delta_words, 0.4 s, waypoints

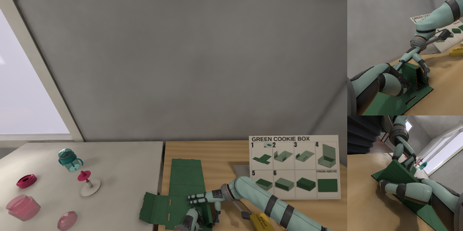R 139 629 264, -26 97 -3, -96 -25 13, 81, tips 76 23 79, 23 120 83, 2 128 87. L 101 605 207, 51 83 20, -19 34 -92, 0, tips 11 -41 102, 18 -37 104, 3 -40 104. Base. Camera 1383, -1 48 88, 100 2 0

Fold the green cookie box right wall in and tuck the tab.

R down 8 tipaway 0t500500500i500504494m503501498 L right 12 down 4 tipaway 0t504485492i498509495m501506498 B500500500
